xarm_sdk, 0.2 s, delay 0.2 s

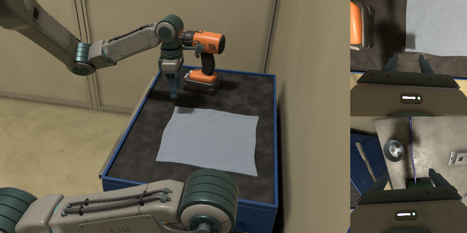R 725 -239 204, 0 0 -100, 0 -100 0, 110. L 533 428 161, 10 -2 -100, 2 -100 2, 56. Camera 748 -546 770, -18 79 -59, 98 22 0
right.set_servo_cartesian([725.1, -239.2, 204.1, 179.9, 0.0, 0.0])
right.set_gripper_position(850)
left.set_servo_cartesian([532.8, 428.4, 160.7, 179.0, -5.5, 1.1])
left.set_gripper_position(434)

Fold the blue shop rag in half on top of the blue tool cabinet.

right.set_servo_cartesian([725.3, -238.9, 204.0, 179.9, 0.0, 0.0])
left.set_servo_cartesian([539.1, 426.4, 115.6, 179.8, -1.4, 1.0])
